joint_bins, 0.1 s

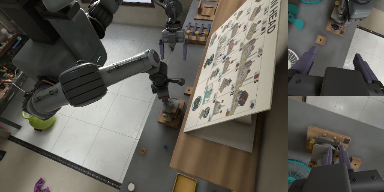R joints 126 -2 -126 105 -46 25 -11, 410 27 106, 0 0 -100, -46 89 0, 18. L joints 126 65 -113 127 -58 26 80, 414 191 218, 9 -50 -86, -98 -17 0, 94. Torso joints 457. Base. Camera 631 -364 907, -34 40 -85, 91 36 -20

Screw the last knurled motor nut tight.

128 128 127 128 129 129 132 27 128 128 128 128 128 128 128 255 128 128 128 128
